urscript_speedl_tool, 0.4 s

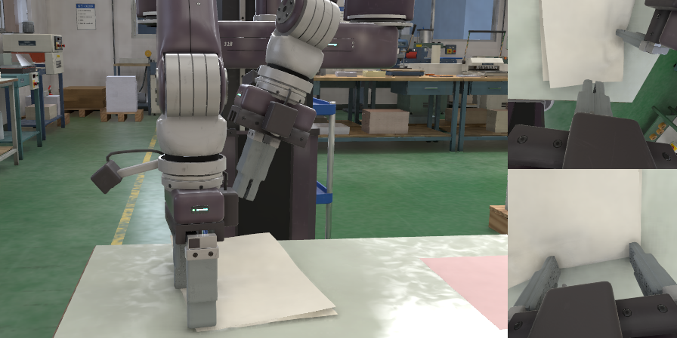R -63 260 609, 0 100 0, 25 0 -97, 94. L -10 172 743, -34 94 -9, -91 -35 -23, 3. Camera 1073, 0 20 98, 100 -1 0

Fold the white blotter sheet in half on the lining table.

speedl(in_tool([0.000, 0.000, 0.000, 0.00, 0.00, 0.00]), a=5) # right
rq_move(1) # right
speedl(in_tool([0.002, -0.051, 0.138, 0.00, 0.00, 0.00]), a=5) # left
rq_move(237) # left
